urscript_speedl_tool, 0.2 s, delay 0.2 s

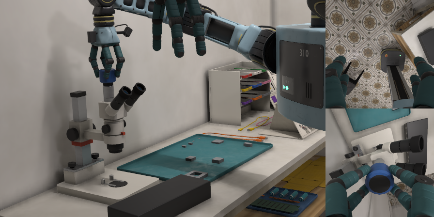R -171 206 1529, 0 100 0, 61 0 -79, 30, tips 19 -23 130, 19 23 131, -19 23 131, -19 -23 130. L 21 82 914, 0 100 0, -28 0 96, 112, tips 19 66 131, 19 -66 131, -19 -66 131, -19 66 131. Base. Camera 567, -1 20 98, 100 5 0

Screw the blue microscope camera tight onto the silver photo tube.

speedl(in_tool([0.000, 0.000, 0.000, 0.01, 0.01, 2.19]), a=5) # right
rq_move(222) # right
set_thumb([0.000, 0.000, 0.000]) # right
set_index([0.000, 0.005, 0.000]) # right
set_middle([0.000, 0.000, 0.000]) # right
set_ring([0.000, 0.000, 0.000]) # right
speedl(in_tool([0.000, -0.002, 0.000, 0.00, 0.00, 0.00]), a=5) # left
rq_move(0) # left
set_thumb([0.000, 0.000, 0.000]) # left
set_index([0.000, 0.000, 0.000]) # left
set_middle([0.000, 0.000, 0.000]) # left
set_ring([0.000, 0.000, 0.000]) # left
set_base([0.000, 0.000, 0.00])
